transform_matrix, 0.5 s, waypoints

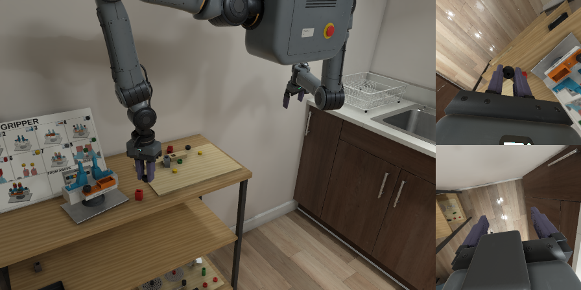R 350 -446 164, 24 -20 -95, -3 -98 20, 94. L 65 513 181, 0 0 -100, 80 61 0, 25. Base. Camera -788 855 775, 72 -52 -47, -57 -82 4
right matrix: 0.971 -0.025 0.236 0.350 0.024 -0.979 -0.205 -0.446 0.236 0.205 -0.950 0.164; gripper: 0.094
left matrix: -0.605 0.796 -0.002 0.065 0.796 0.605 0.001 0.513 0.002 -0.001 -1.000 0.181; gripper: 0.025
base: 0.000 0.000 0.000

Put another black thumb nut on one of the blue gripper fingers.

right matrix: 0.971 -0.025 0.236 0.350 0.024 -0.978 -0.205 -0.446 0.236 0.205 -0.950 0.164
left matrix: -0.998 0.069 0.002 0.108 0.069 0.998 0.005 0.591 -0.002 0.005 -1.000 0.196; gripper: 0.000
